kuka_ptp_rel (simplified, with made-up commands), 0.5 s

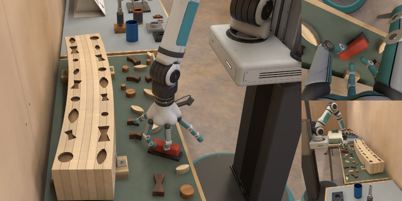R joints -36 34 124 0 22 -21, 401 248 62, 0 0 -100, 54 84 0, 51, tips 0 -34 146, 112 -36 129, 20 27 146, -20 27 146, -113 -36 130. Torso joints 695. Base. Camera 580 1144 826, -13 -82 -56, -99 15 0

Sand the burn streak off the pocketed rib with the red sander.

PTP_REL {A1 -0.34, A2 -0.74, A3 0.49, A4 0.00, A5 0.25, A6 0.34}
GRIP(51.2)
